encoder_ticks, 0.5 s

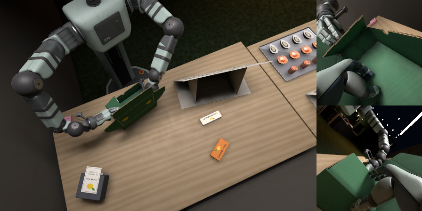R joints 122 39 -16 95 -68 -41 -86, 420 -245 887, 4 46 -89, 9 88 46, 79, tips 12 -6 104, 18 86 105, 4 84 106, -11 85 102. L joints 95 3 58 82 21 -19 -87, 430 -119 796, -13 -2 -99, -2 100 -2, 26, tips 12 -20 104, 18 -58 105, 3 -59 105, -11 -59 102. Torso joints 690. Base. Camera 818 -199 1732, -32 18 -93, 63 78 -6
3434,2488,1865,3129,1276,1580,1071,79,12,-6,104,18,86,105,4,84,106,-11,85,102,3124,2084,2710,2978,2283,1837,1059,26,12,-20,104,18,-58,105,3,-59,105,-11,-59,102,690,0,0,2048

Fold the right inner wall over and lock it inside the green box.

3414,2480,1875,3125,1281,1591,1060,69,12,-1,104,18,80,106,4,81,105,-11,80,102,3115,2075,2703,2962,2289,1830,1058,33,12,-20,104,18,-59,105,1,-73,109,-11,-59,102,689,0,0,2048
